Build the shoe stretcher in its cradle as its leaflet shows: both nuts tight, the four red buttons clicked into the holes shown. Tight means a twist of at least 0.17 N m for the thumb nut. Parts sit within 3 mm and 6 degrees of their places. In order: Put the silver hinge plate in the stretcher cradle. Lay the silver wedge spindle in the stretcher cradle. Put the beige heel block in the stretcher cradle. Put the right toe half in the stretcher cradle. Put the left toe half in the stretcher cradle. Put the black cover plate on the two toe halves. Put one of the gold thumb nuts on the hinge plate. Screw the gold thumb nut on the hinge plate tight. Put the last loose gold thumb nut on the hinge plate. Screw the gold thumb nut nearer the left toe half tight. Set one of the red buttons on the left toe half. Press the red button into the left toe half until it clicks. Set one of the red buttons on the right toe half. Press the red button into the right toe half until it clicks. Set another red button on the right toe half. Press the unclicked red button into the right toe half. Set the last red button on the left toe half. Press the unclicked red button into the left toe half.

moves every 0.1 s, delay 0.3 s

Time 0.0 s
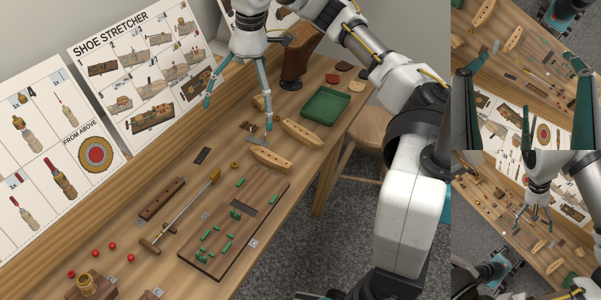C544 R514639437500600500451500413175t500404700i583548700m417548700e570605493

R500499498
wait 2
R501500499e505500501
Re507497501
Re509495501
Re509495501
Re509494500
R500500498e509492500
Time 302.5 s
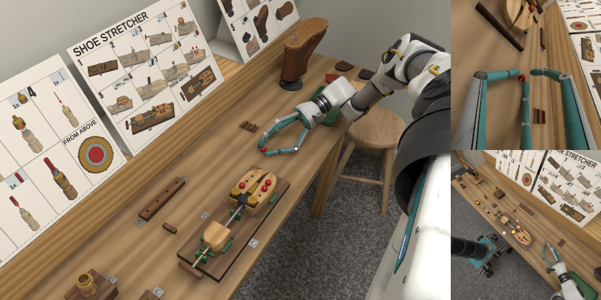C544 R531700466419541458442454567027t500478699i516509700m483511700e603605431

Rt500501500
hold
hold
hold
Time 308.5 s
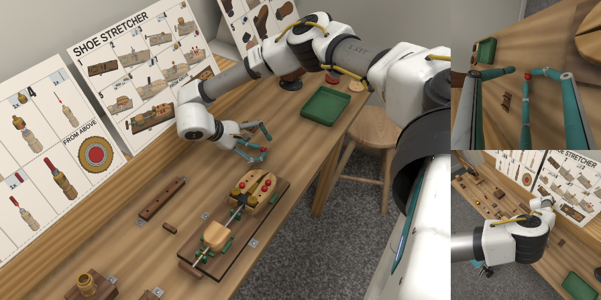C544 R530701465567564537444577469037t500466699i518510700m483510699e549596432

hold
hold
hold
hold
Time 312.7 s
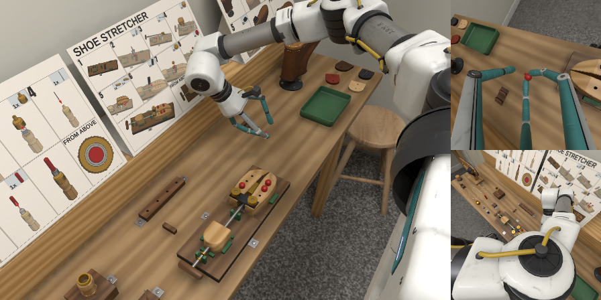C544 R530683463557581514452547426029t500466699i513507700m488507700e565583438

R494493474465478515500
R493493473465478517500
R493494472466478519500
R493495472467479521500
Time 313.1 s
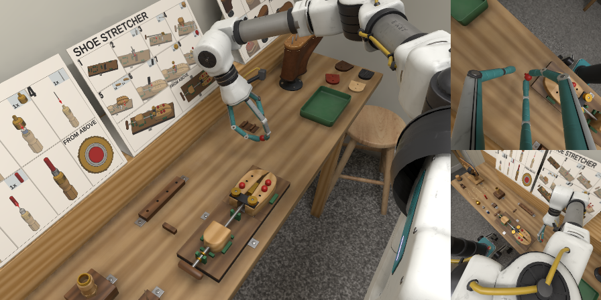C544 R527680455546588489470504405029t500466699i513507700m488508700e573582439

R494496472469479523500
R495498473470480524500
R495501476474482523500
R496505479479486519500
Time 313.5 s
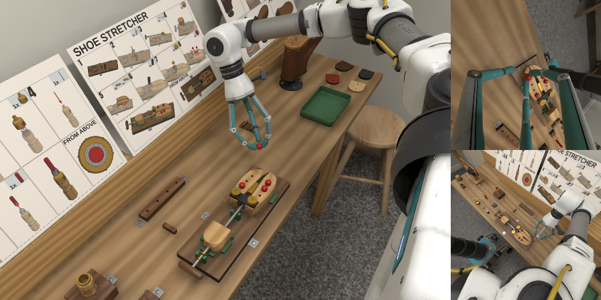C544 R524679444533587464498463407029t500466699i513507700m488508700e579584439

R494510481487491513500e497510499
R493515482
R493518484
R494518487
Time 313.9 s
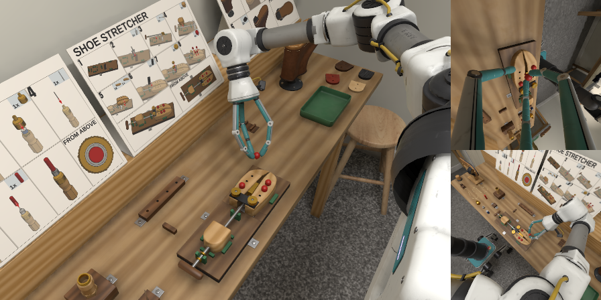C544 R522679436522581447525442422029t500466699i513507700m488508700e582588439

R496513492
hold
hold
hold
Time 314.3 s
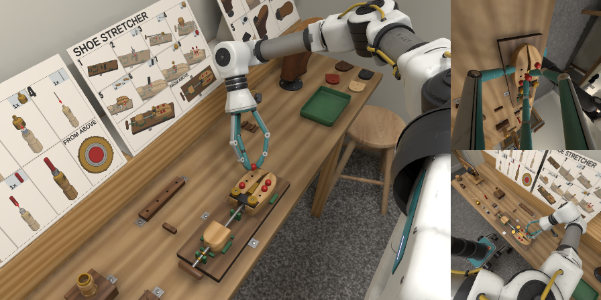C544 R519685431520579443531439427029t500466699i513507700m488508700e580591438

hold
R501502498
R502505497
R502507497
R501506498
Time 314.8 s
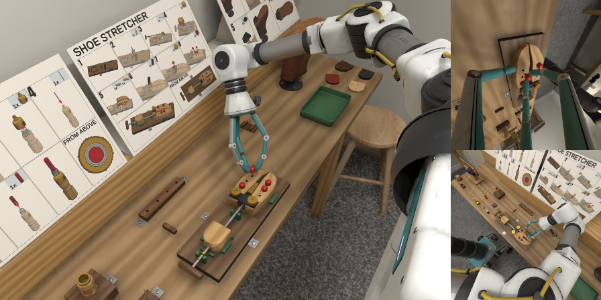C544 R519686431520580443531439427029t500466699i513507700m488508700e580592438

hold
hold
hold
hold
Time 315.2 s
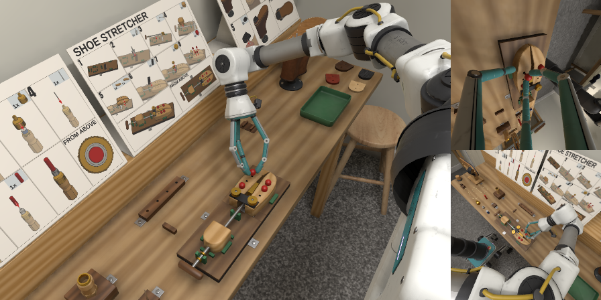C544 R519689430520579443531439427029t500466699i513507700m488508700e579592438

R501499499
R502499499
R502500499
R502501499
R501502499
hold
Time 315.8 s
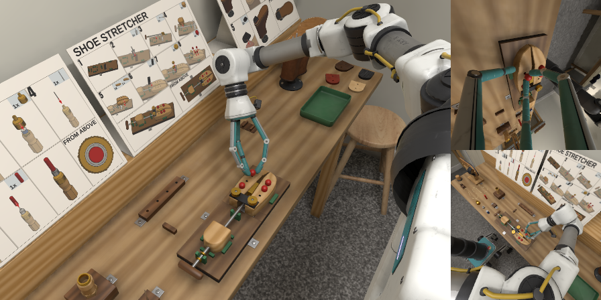C544 R519689430520580443531439427029t500466699i513507700m488508700e579593438

R501501499
hold
hold
hold
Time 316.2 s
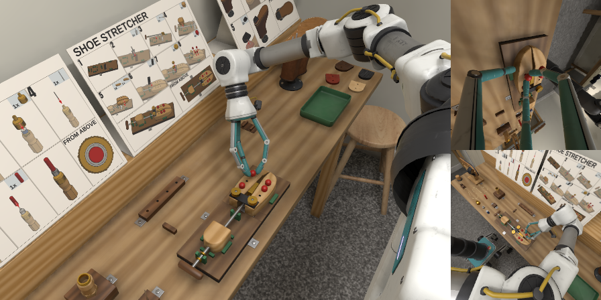C544 R520690431520580443531439427029t500466699i513507700m487508700e579593438

R501500498
hold
R501501498
R500500498
hold
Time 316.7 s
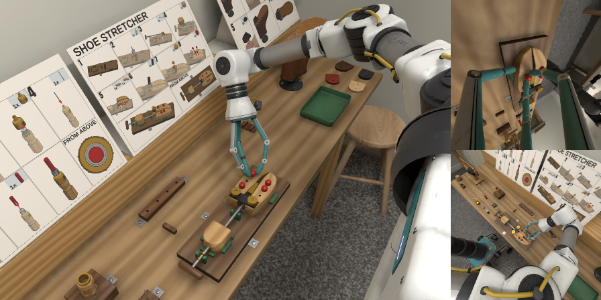C544 R520690431520580443531439427029t500466699i513507700m487508700e579593438

hold
hold
Ri505503500m495503500
Ri504502499m496502499
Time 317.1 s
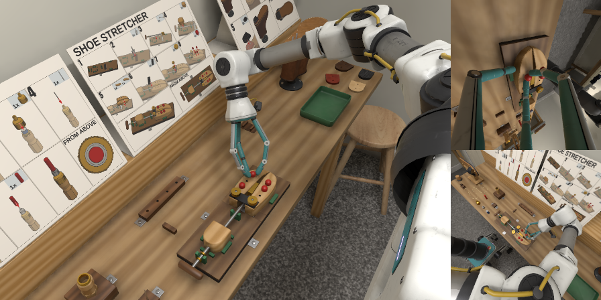C544 R520691430520580443531439427029t500466699i512507700m487508700e579593438

hold
Ri503502500m497501500
Ri501501500m499500500
Ri501501501
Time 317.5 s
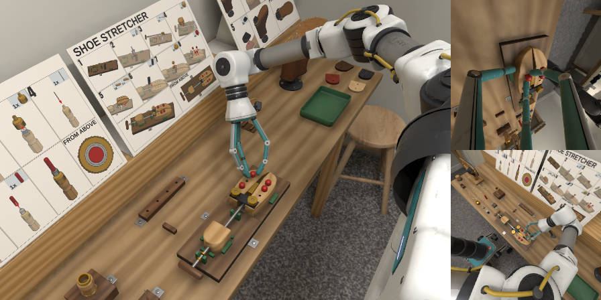C544 R520691430520580443531439427032t500466699i514508700m486509700e579593438

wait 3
R500491501501500500500
R499483503503500501500
R499481502510500503500
R500484497516500505500
R502489493521500507500
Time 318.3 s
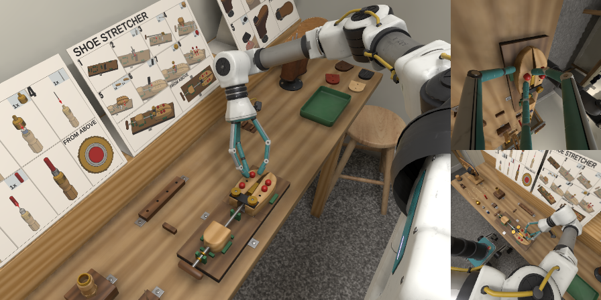C544 R520691430520580443531440427037t500466699i518510700m483510699e579593438

R503491490523500508500
R503492489524500508500
R503492488524500508500
R503493487524500508500
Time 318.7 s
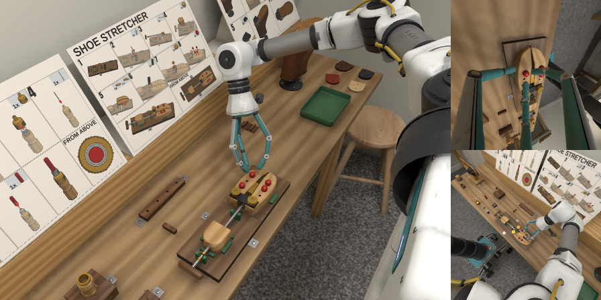C544 R519687432517586453533450420037t500466699i518510700m483510699e587588439

R503494487522500508500
R503497489518499506500
R502499491513500504500
R501500495508500502500
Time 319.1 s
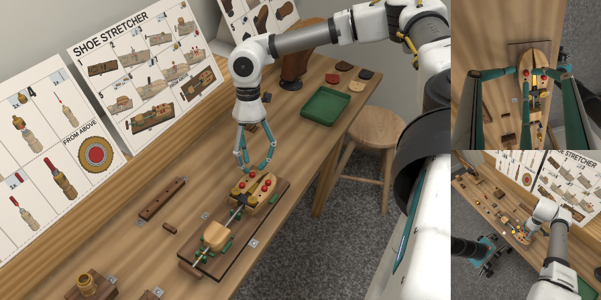C544 R520685430507598482537480409037t500466699i518510700m483510699e598582438

hold
hold
hold
hold
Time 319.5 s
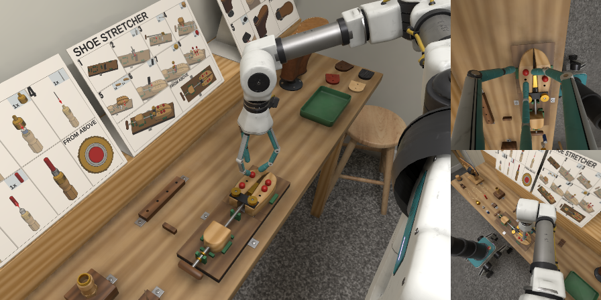C544 R520685428501600499538499407037t500466699i518510700m483510699e602581437

Rt500503502i495497500m503498501
hold
Rt500504501i495497500m504498501
Rt500507500i495497500m505497500
Rt500507500m505497500
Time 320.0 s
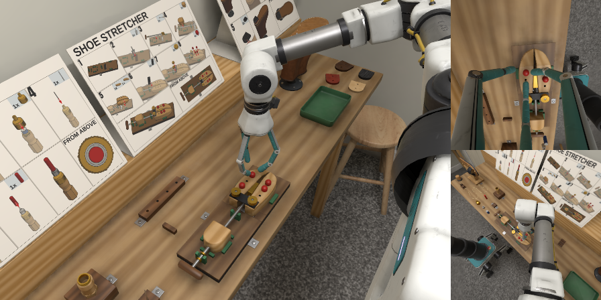C544 R520685428501600500538500407035t500467700i517510700m483510699e602581437

Rt500507499m504498499
Rt500507499
Rt500507499
Rt500506500
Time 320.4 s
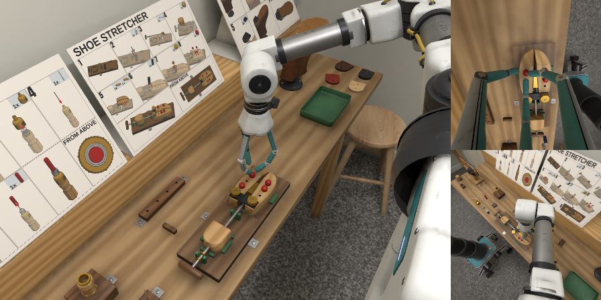C544 R520685428501600500538500407019t500476701i510506700m490506700e602581437

Rt500506500
Rt500506499
hold
hold
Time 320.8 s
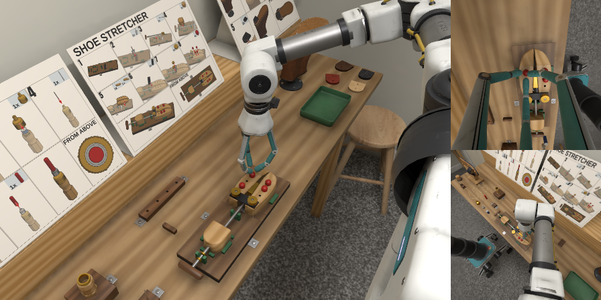C544 R520685428501600500538500407012t500484700i509505700m491505699e602581437

Rt500502500i499499499m501499500
Rt500504499i494496498m505497499
R500500498t500501500i499500500m501499500
R501503498
R501507498
R502508498
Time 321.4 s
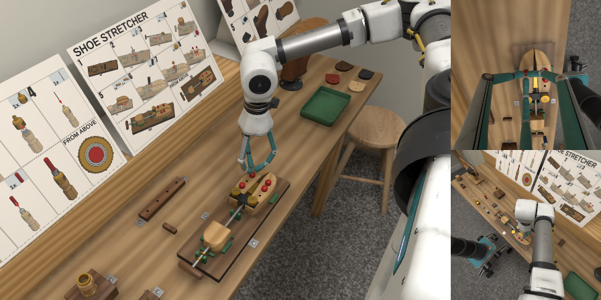C544 R520685428501600500538500407005t500491699i508504699m492505699e602581437

R501507499
R501506499
R501505498
hold
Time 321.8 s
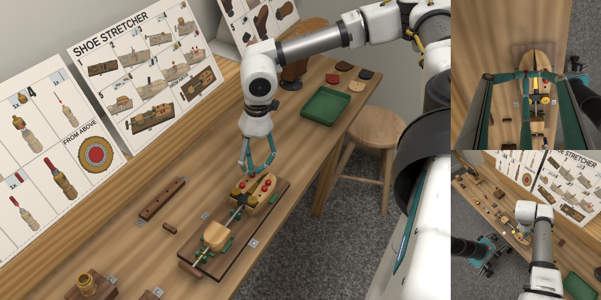C544 R520687428501600500538500407005t500491699i508505700m492504699e602581437

hold
R501502499
Rm499501502
Rt500501501m498502502
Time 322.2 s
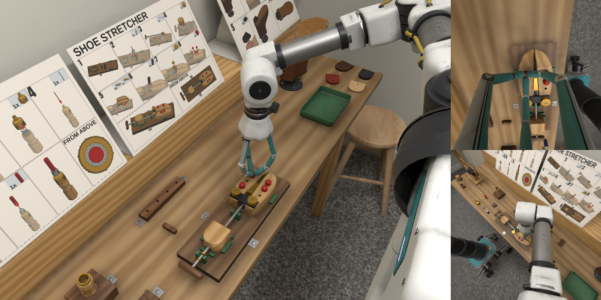C544 R520688428500600500538500407006t500490699i508505700m493504698e602582437

hold
R501499498t500494501i506503500m493505501
R502494498t500487500i512506499m487507500
R502488498t500486500
R500482498t500493499i505503500m496502499
R500484498t500500499
R500490498t500503500i499499501m503498500
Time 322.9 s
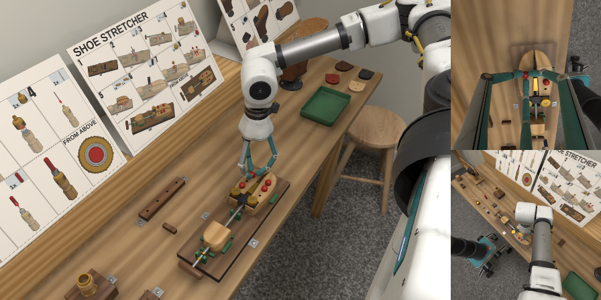C544 R521689428501600500538500407020t500484700i513508699m485509700e602582437

hold
Rt500501500
hold
hold
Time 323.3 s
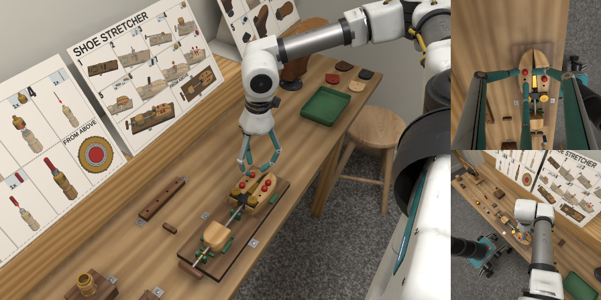C544 R521684428500600500538500407030t500478699i519511699m481511699e603581437

R500490499t500495500i504503500m495503500
R501479498t500489500i509506500m490506500
R504463496t500485500i513508500m486508500
R508451494t500484500i515509500m485508500
R513444490t500485500i514508500m486508500
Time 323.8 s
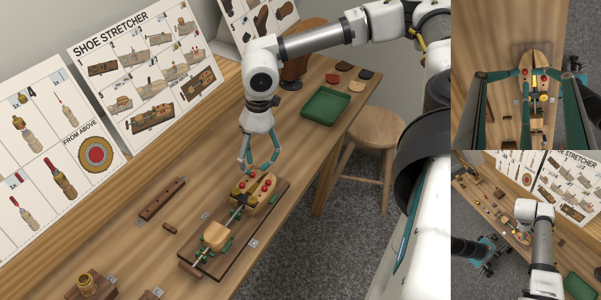C544 R521683428501600500538500407034t500477699i520511700m480511700e603580437

R515444488
R514453488
R511465491
R506480494
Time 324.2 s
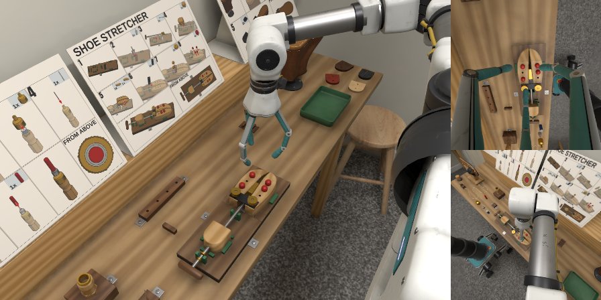C544 R523669427500600501538500407070t500458699i536521700m464520700e609577435

hold
hold
hold
hold
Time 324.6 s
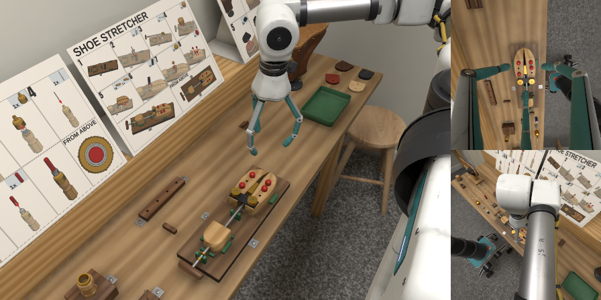C544 R527656424500600501538500407080t500454699i540523700m460523700e614575433

hold
hold
hold
hold
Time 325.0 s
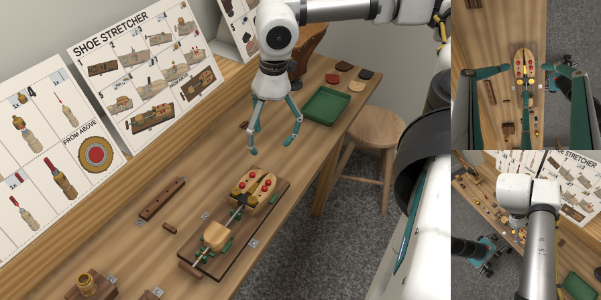C544 R527656424501600500538500407080t500454699i540523700m460523700e614575433

hold
hold
hold
hold
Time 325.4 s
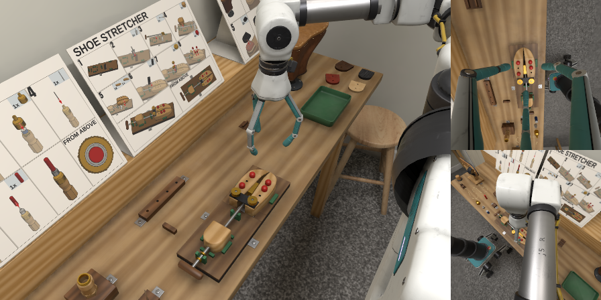C544 R527656424501600500538500407080t500454699i540523700m460523700e614575433

done
